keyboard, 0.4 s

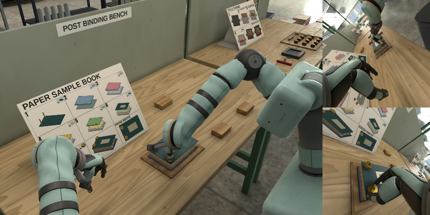R 34 650 687, 0 100 0, -3 0 100, 12, tips 13 22 104, 12 56 106, 6 38 52. L -173 582 511, 0 100 1, -44 1 -90, 29, tips 12 -11 105, 13 -67 105, 5 -37 62. Base. Camera 711, 1 55 84, 100 -1 0

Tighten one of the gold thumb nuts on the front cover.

R> q42 z8 thumb 0 -6 0 index 0 7 -1 middle 0 0 2
